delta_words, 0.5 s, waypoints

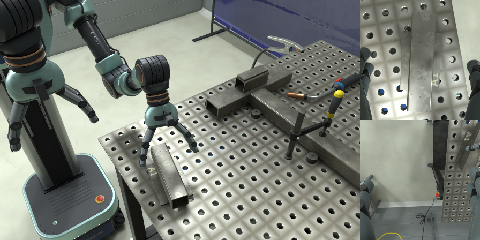R -245 414 414, 0 100 0, 83 0 56, 126, tips 0 -75 146, 12 74 147, -12 74 147. L -36 646 543, 16 89 -42, -93 0 -36, 126, tips 0 76 145, 12 -74 146, -12 -74 147. Camera 763, 0 69 72, 100 1 0

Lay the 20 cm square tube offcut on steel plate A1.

R right 0 tipaway 0 L right 5 up 47 away 5 tipnear 7 tipright 3t500500500i500501500m500500500
